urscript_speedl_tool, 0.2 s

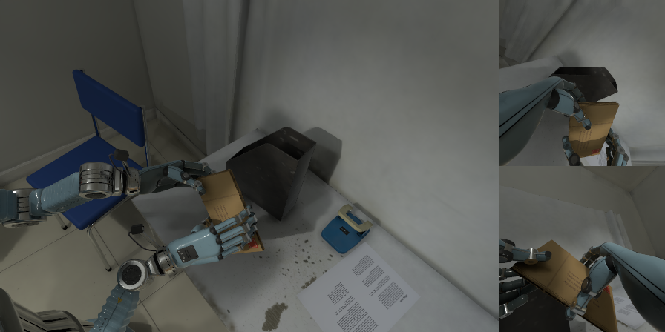R -4 643 378, 44 38 82, 79 -60 -15, 108, tips 16 22 126, 25 148 129, 7 148 127, -11 148 123, -28 145 106. L -66 600 440, 86 9 -50, -44 -37 -82, 35, tips 16 -63 127, 25 -115 127, 6 -115 127, -11 -116 122, -27 -119 106. Camera 875, 5 76 65, 100 -7 0

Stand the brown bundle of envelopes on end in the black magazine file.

speedl(in_tool([0.000, 0.000, 0.000, 0.00, 0.00, 0.00]), a=5) # right
rq_move(33) # right
set_thumb([0.000, 0.000, 0.000]) # right
set_index([0.000, 0.000, 0.000]) # right
set_middle([0.000, 0.000, 0.000]) # right
set_ring([0.000, 0.000, 0.000]) # right
set_little([0.000, 0.000, 0.000]) # right
speedl(in_tool([0.000, -0.001, 0.010, 0.00, 0.00, 0.00]), a=5) # left
rq_move(171) # left
set_thumb([0.000, 0.000, 0.000]) # left
set_index([0.000, 0.000, 0.000]) # left
set_middle([0.000, 0.000, 0.000]) # left
set_ring([0.000, 0.000, 0.000]) # left
set_little([0.000, 0.000, 0.000]) # left
